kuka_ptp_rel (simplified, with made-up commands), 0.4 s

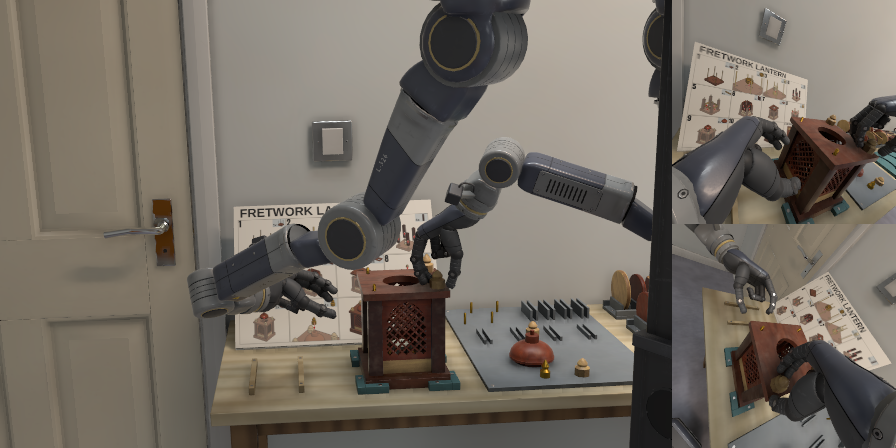R joints 5 2 -46 106 -13 -74 24, 389 9 186, -1 -1 -100, 95 30 -1, 34, tips 16 22 125, 24 71 125, 6 71 125, -10 40 62, -21 39 56. L joints 22 38 8 23 65 -93 -60, 501 165 144, -35 -80 -49, -84 51 -22, 51, tips 15 -14 125, 24 -80 126, 6 -80 126, -10 -40 66, -21 -39 59. Torso joints 771. Base. Camera -661 887 581, 82 -53 -21, -54 -84 -3

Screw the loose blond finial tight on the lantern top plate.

R: PTP_REL {A1 6.90, A2 6.50, A3 6.53, A4 -5.25, A5 37.27, A6 -4.69, A7 -54.60}
R: GRIP(34.2)
R: SET_thumb({thumb_x -1.2, thumb_y 0.0, thumb_z 0.0})
R: SET_ring({ring_x 0.0, ring_y -0.2, ring_z 1.4})
R: SET_little({little_x -0.3, little_y -0.2, little_z 1.5})
L: PTP_REL {A1 -0.01, A2 -0.04, A3 0.00, A4 0.09, A5 0.01, A6 -0.01, A7 0.04}
L: GRIP(51.4)
